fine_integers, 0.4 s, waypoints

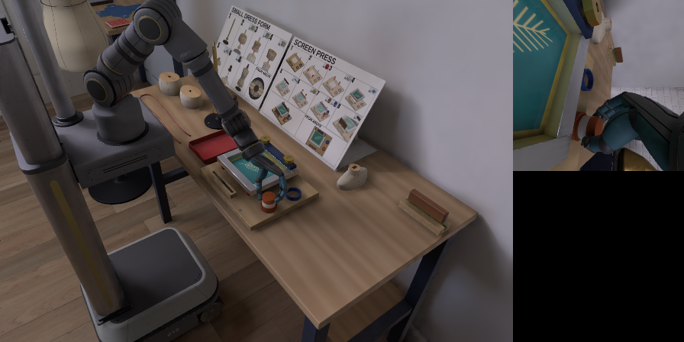R 305 -408 55, -40 -43 -81, 71 -71 3, 31, tips 13 16 105, 18 60 106, 4 60 105. Base. Camera -128 -1003 762, 42 64 -64, 83 -55 0
30520,-40822,5472,25596,10489,-8117,3115,1281,1594,10465,1774,5964,10569,358,5975,10496,0,0,0

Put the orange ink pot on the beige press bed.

30544,-40741,5517,25599,10517,-8131,3919,1266,1126,10478,1790,6467,10585,351,6506,10525,-1,7,1
